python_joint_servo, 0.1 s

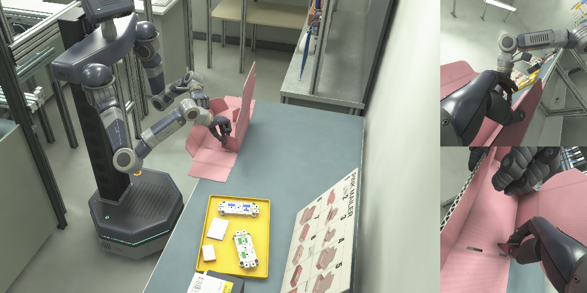R joints 40 60 -60 97 60 -73 -43, 560 -121 892, 45 -12 -88, 28 96 1, 0, tips 12 40 124, 23 51 125, 7 51 122, -10 43 56, -22 42 51. L joints 7 12 -24 117 57 -59 -37, 426 -65 933, 34 -65 -68, -32 60 -73, 45, tips 17 -16 125, 24 -75 126, 6 -75 125, -10 -40 66, -21 -39 59. Torso joints 465. Base. Camera 930 -1376 1954, -23 73 -64, 95 30 0
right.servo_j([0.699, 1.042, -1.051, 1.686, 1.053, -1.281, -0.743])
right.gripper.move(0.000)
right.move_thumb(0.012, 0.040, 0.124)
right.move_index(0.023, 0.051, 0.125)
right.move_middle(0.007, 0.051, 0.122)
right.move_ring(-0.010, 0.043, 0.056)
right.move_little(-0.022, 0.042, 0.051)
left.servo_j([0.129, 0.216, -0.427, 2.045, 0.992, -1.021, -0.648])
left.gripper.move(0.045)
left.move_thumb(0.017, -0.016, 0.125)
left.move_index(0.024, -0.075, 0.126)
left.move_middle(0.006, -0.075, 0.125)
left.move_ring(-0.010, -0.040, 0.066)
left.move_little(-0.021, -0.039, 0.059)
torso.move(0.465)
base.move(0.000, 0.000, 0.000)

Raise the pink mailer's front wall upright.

right.servo_j([0.697, 1.024, -1.070, 1.651, 1.055, -1.277, -0.765])
right.move_thumb(0.022, 0.081, 0.099)
right.move_index(0.019, 0.031, 0.114)
right.move_middle(0.004, 0.034, 0.113)
right.move_ring(-0.011, 0.043, 0.056)
right.move_little(-0.021, 0.042, 0.051)
left.servo_j([0.138, 0.323, -0.424, 1.972, 1.021, -1.024, -0.619])
left.gripper.move(0.029)
left.move_thumb(0.012, -0.023, 0.124)
